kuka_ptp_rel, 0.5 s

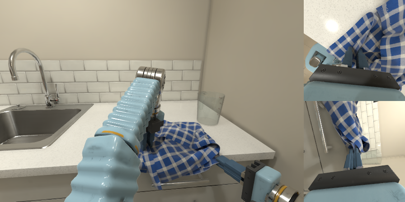R joints -24 55 63 90 33 15 7, 221 398 912, -37 93 -7, -3 7 100, 3. L joints 46 -39 -15 88 -27 106 -132, -6 479 933, -7 12 -99, 87 50 0, 17. Torso joints 254. Camera -20 95 1203, 9 95 -29, 100 -9 0

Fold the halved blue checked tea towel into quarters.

R: GRIP(0.1)
L: PTP_REL {A1 -0.14, A2 -0.26, A3 -0.06, A4 0.74, A5 0.11, A6 -0.25, A7 0.14}
L: GRIP(0.0)
